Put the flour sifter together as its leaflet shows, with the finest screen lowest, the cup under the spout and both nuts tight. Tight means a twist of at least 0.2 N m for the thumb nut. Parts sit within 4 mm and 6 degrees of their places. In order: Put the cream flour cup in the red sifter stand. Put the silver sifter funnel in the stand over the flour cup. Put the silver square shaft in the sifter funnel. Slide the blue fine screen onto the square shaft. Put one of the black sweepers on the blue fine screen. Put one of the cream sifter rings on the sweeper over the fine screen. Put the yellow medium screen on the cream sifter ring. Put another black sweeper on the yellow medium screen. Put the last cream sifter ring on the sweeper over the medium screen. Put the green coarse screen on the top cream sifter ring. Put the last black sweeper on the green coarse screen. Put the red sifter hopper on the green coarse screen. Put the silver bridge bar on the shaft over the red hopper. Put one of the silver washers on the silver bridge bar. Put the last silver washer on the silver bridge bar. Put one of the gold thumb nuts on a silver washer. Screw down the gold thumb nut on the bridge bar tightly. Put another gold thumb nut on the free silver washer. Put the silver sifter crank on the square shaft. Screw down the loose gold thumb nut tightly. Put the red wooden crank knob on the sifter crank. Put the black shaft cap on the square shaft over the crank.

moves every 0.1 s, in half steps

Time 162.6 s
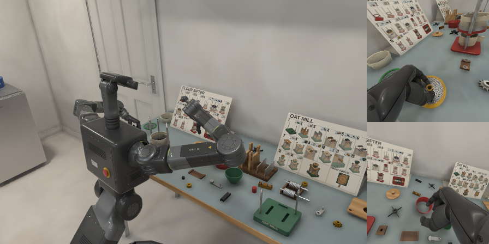C527 R515685577484594529587499550018t515524624i515570626m506543574r490540566l479539559e535652479 L404746686504588454400500492008t517467625i515432625m506456575r490460566l479461560e341676649

Lt498495500
Lt498495500
L500498498t498495500
L500492498t498499499i500501500
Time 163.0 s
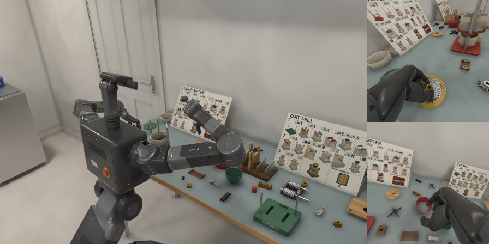C527 R515685577484594529587499550018t515524624i515570626m506543574r490540566l479539559e535652479 L404746686504588454400500492004t516463625i515431626m506456575r490460566l479461560e341676649

L500482498t499496498i501506499m500500499r500500499l500500499e498488500
L502472498t501492497i501511498m500500497r500500497l501500497
L502464498t501494498i500507498
L500460498t501496499i500504499m500500497r500500497
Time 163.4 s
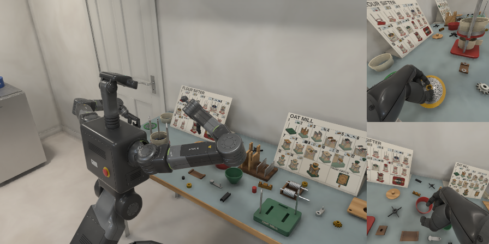C527 R515685577484594529587499550018t515524624i515570626m506543574r490540566l479539559e535652479 L404741686504589454400500492003t515463624i515433625m506456572r490460563l479461557e340674648

L500460498m500500497r500500497l500500498
L500466498m500500497l500500498
L501476496m500500497r500499498
L500482498
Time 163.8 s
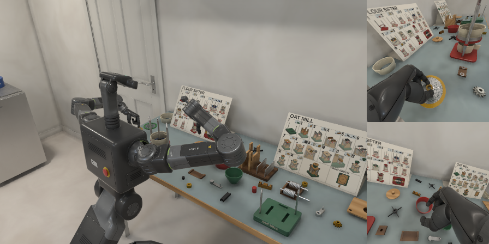C527 R515685577484594529587499550018t515524624i515570626m506543574r490540566l479539559e535652479 L404735686504589454400500492003t515463624i515433625m506456568r490459561l479461555e339672647

L500488498t501495498m500500498r500499499l500499499
hold
hold
hold
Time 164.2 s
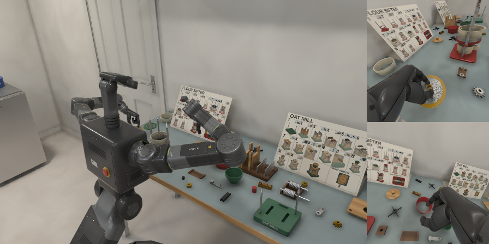C527 R515685577484594529587499550018t515524624i515570626m506543574r490540566l479539559e535652479 L404734686504588454400500492003t516463624i515432625m506456567r490459560l479460554e338672647

L503488494500504500500
L507478491500506500500
L512462486502510500500t502496499
L515450480502512500500
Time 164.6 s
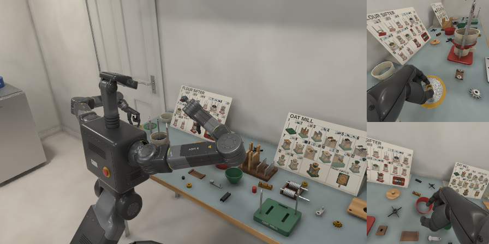C527 R515685577484594529587499550018t515524624i515570626m506543574r490540566l479539559e535652479 L406729685501589454400500498003t516463624i515432625m506456567r490459560l479460554e338671647

L518438475500516500500
L519432473500518502500
L521428471500518502500
L521428471500518500500
